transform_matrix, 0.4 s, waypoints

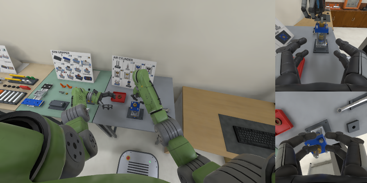R 498 51 174, 0 0 -100, -38 -93 0, 18, tips 18 -17 131, 18 17 131, -18 17 131, -18 -17 131. L 461 259 160, 0 -97 -26, -100 0 0, 72, tips 18 44 147, 18 -44 147, -18 -43 147, -18 44 146. Base. Camera 106 13 828, 58 8 -81, 14 -99 0
right matrix: 0.927 -0.375 0.000 0.498 -0.375 -0.927 0.000 0.051 0.000 0.000 -1.000 0.174; gripper: 0.018; thumb: 0.018 -0.017 0.131; index: 0.018 0.017 0.131; middle: -0.018 0.017 0.131; ring: -0.018 -0.017 0.131
left matrix: 0.000 -1.000 -0.001 0.461 -0.256 0.000 -0.967 0.259 0.967 0.000 -0.256 0.160; gripper: 0.072; thumb: 0.018 0.044 0.147; index: 0.018 -0.044 0.147; middle: -0.018 -0.043 0.147; ring: -0.018 0.044 0.146
base: 0.000 0.000 0.000

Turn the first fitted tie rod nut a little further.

right matrix: 0.675 -0.738 0.002 0.488 -0.738 -0.675 0.000 0.051 0.002 -0.001 -1.000 0.197; index: 0.018 0.017 0.130
left gripper: 0.073; middle: -0.018 -0.044 0.147; ring: -0.018 0.044 0.147
